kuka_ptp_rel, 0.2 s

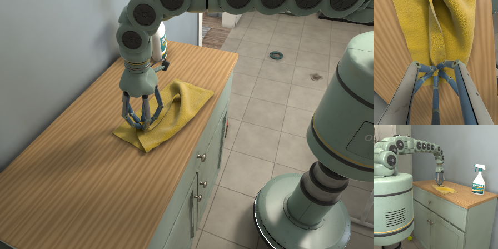R joints 66 29 1 1 0 28 -82, 284 -625 938, 3 -9 -100, 97 24 1, 6, tips 0 -7 193, 13 -4 193, 6 8 193, -6 9 193, -9 -3 193. Torso joints 235. Camera 703 -298 1484, -62 -27 -74, -38 93 -3

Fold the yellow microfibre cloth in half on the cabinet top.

PTP_REL {A1 0.04, A2 -1.35, A3 0.01, A4 1.58, A5 0.47, A6 -0.79, A7 -0.81}
GRIP(15.5)
